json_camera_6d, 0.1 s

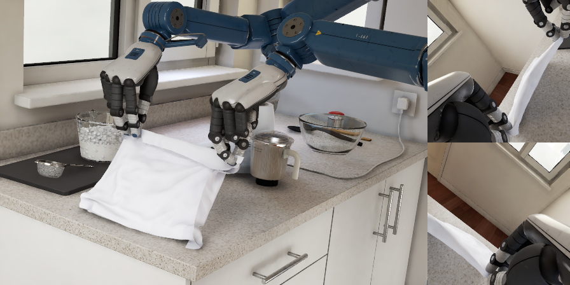R -185 -36 1558, -9 97 24, -53 16 -84, 0, tips 21 56 178, 34 72 178, 9 72 179, -15 61 80, -31 59 72. L 37 23 1406, -9 97 24, 90 -3 43, 0, tips 21 -55 178, 34 -71 178, 9 -73 179, -14 -61 79, -31 -60 72. Camera 532, 8 -97 -24
{"right": {"position": [-0.185, -0.036, 1.558], "rotation": [0.845, 0.196, -0.497, -0.527, 0.156, -0.835], "gripper": 0.000, "thumb": [0.021, 0.056, 0.178], "index": [0.034, 0.072, 0.178], "middle": [0.009, 0.072, 0.179], "ring": [-0.015, 0.061, 0.080], "little": [-0.031, 0.059, 0.072]}, "left": {"position": [0.037, 0.023, 1.406], "rotation": [-0.425, -0.256, 0.868, 0.901, -0.028, 0.432], "gripper": 0.000, "thumb": [0.021, -0.055, 0.178], "index": [0.034, -0.071, 0.178], "middle": [0.009, -0.073, 0.179], "ring": [-0.014, -0.061, 0.079], "little": [-0.031, -0.060, 0.072]}}

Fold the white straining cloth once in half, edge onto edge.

{"right": {"position": [-0.170, -0.013, 1.590], "rotation": [0.846, 0.194, -0.496, -0.527, 0.165, -0.834], "gripper": 0.000, "thumb": [0.022, 0.071, 0.173], "index": [0.033, 0.068, 0.177], "middle": [0.008, 0.065, 0.175], "ring": [-0.015, 0.061, 0.080], "little": [-0.031, 0.059, 0.072]}, "left": {"position": [0.054, 0.044, 1.439], "rotation": [-0.418, -0.251, 0.873, 0.905, -0.033, 0.424], "gripper": 0.000, "thumb": [0.022, -0.069, 0.173], "index": [0.032, -0.065, 0.176], "middle": [0.008, -0.065, 0.175], "ring": [-0.014, -0.062, 0.079], "little": [-0.031, -0.060, 0.072]}}
